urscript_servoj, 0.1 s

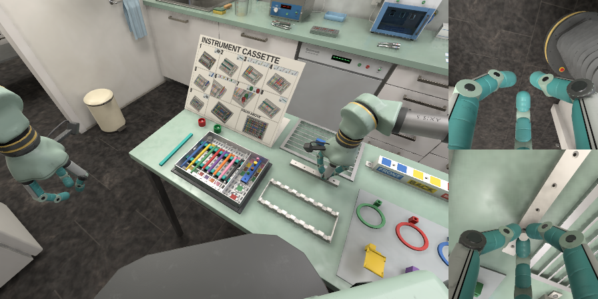R joints 83 73 -99 112 -125 90 -121, 403 -406 26, 0 0 -100, 70 -72 0, 7, tips 0 -11 146, 10 6 146, -9 5 146. L joints 101 60 -99 120 -119 105 -66, 419 290 144, 0 0 -100, -4 -100 0, 20, tips 0 18 146, 16 -9 147, -15 -9 147. Torso joints 418. Base. Head -11 49. Camera 102 -16 567, 65 -13 -75, -20 -98 0
servoj([1.4475, 1.2661, -1.7360, 1.9484, -2.1801, 1.5778, -2.1080]) # right
rq_move(243) # right
set_thumb([0.000, -0.011, 0.146]) # right
set_index([0.010, 0.006, 0.146]) # right
set_middle([-0.009, 0.005, 0.146]) # right
servoj([1.7557, 1.0388, -1.7325, 2.0927, -2.0712, 1.8334, -1.1490]) # left
rq_move(220) # left
set_thumb([0.000, 0.018, 0.146]) # left
set_index([0.016, -0.009, 0.147]) # left
set_middle([-0.015, -0.009, 0.147]) # left
set_torso([0.418])
set_base([0.000, 0.000, 0.0000])
set_head([-0.1992, 0.8484])

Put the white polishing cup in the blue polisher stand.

servoj([1.4543, 1.2682, -1.7344, 1.9533, -2.1797, 1.5869, -2.1101]) # right
rq_move(255) # right
set_thumb([0.000, -0.008, 0.144]) # right
set_index([0.006, 0.004, 0.144]) # right
set_middle([-0.004, 0.002, 0.144]) # right
rq_move(218) # left
set_thumb([0.000, 0.019, 0.147]) # left
set_index([0.015, -0.009, 0.146]) # left
set_base([0.000, 0.000, -0.0001])
